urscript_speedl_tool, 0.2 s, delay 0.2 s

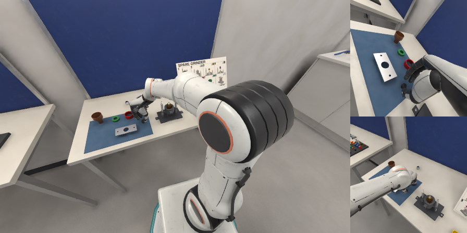R -211 542 515, 0 100 0, -81 0 58, 29, tips 21 41 177, 34 91 178, 9 92 178, -14 57 94, -30 55 84. Camera 592, 0 72 70, 100 0 0

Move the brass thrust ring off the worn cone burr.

speedl(in_tool([0.004, 0.003, -0.108, 0.00, 0.00, 0.00]), a=5)
rq_move(193)
set_thumb([0.000, -0.005, 0.000])
set_index([0.000, 0.009, -0.002])
set_middle([0.000, 0.005, 0.000])
set_ring([0.000, 0.000, 0.000])
set_little([0.000, 0.000, 0.000])
